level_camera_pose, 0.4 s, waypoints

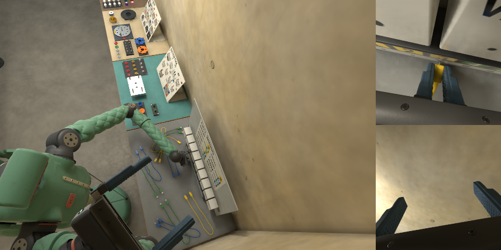R -2 342 50, 76 0 65, 60 36 -71, 110. L 155 1568 487, 49 86 15, 30 0 -96, 15. Base. Camera 2463, 9 89 45, 100 -10 0
R499586263576500565560536429110 L539892372549586515530500404015 B500500500

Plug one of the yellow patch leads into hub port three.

R499586262 L540892372549586515530500404000
